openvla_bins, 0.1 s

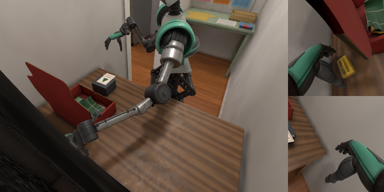R -224 -355 1076, -18 70 69, -98 -8 -17, 90, tips 15 -6 125, 21 99 126, 3 99 125, -12 100 121, -28 100 105. L -304 239 630, -9 76 64, 97 20 -11, 96, tips 15 10 124, 21 -104 124, 3 -105 126, -12 -105 122, -28 -103 103. Base. Camera 694, 4 -71 -70

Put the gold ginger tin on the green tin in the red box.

128 128 128 128 128 128 237 128 128 128 128 128 128 128 128 128 128 128 128 128 128 128 128 128 128 128 128 128 255 128 128 128 128 128 128 128 128 128 128 128 128 128 128 128 128 128 128
